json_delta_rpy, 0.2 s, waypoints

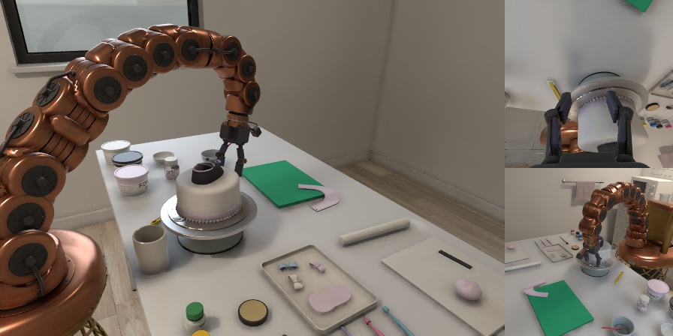R 563 159 133, -28 -16 -95, 39 -92 4, 60. Camera 199 -682 550, 42 81 -41, 89 -46 1

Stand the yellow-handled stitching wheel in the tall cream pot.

{"arm": {"position": {"x": -108.0, "y": 74.4, "z": -42.0}, "rotation": {"roll": -2.1, "pitch": 10.0, "yaw": 2.4}}}
